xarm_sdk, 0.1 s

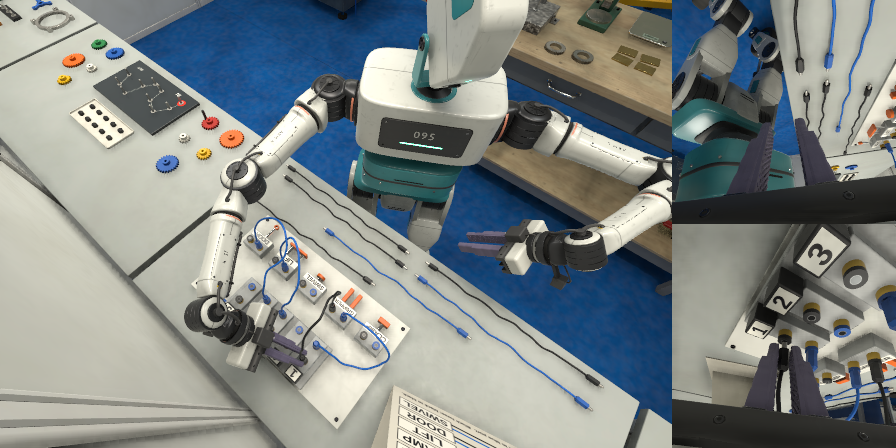R 638 -198 931, 6 64 -77, -100 10 0, 14. L 300 165 1004, -34 -57 -75, 86 -52 1, 28. Base. Camera 737 -93 1767, -48 -9 -87, -19 98 0
right.set_servo_cartesian([638.5, -197.5, 930.9, 179.9, 39.6, -95.7])
right.set_gripper_position(94)
left.set_servo_cartesian([299.7, 164.6, 1004.0, 179.3, 41.5, 58.4])
left.set_gripper_position(189)
base.move(0.0, 0.0, 0.0)

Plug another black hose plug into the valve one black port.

right.set_servo_cartesian([638.5, -197.5, 927.8, 179.9, 39.7, -95.7])
right.set_gripper_position(2)
base.move(-0.1, -0.1, 0.0)
